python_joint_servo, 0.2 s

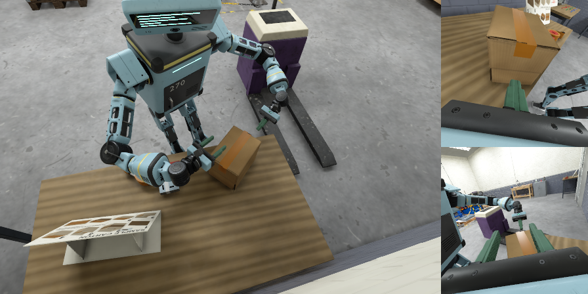R joints 69 46 -45 89 141 -68 -71, 501 -146 363, -8 99 -10, 100 8 1, 59. L joints 70 56 -72 89 131 -54 -82, 485 201 153, 4 -85 -52, -100 -5 0, 0. Torso joints 485. Base. Camera 841 -502 1115, -36 40 -84, 68 73 5
right.servo_j([1.198, 0.798, -0.777, 1.546, 2.465, -1.182, -1.245])
right.gripper.move(0.059)
left.servo_j([1.229, 0.980, -1.262, 1.557, 2.282, -0.944, -1.423])
left.gripper.move(0.000)
torso.move(0.485)
base.move(0.000, 0.000, 0.000)

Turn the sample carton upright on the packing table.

right.servo_j([1.199, 0.796, -0.778, 1.546, 2.463, -1.180, -1.243])
left.servo_j([1.228, 0.979, -1.261, 1.553, 2.284, -0.947, -1.426])
base.move(0.002, -0.028, 0.037)
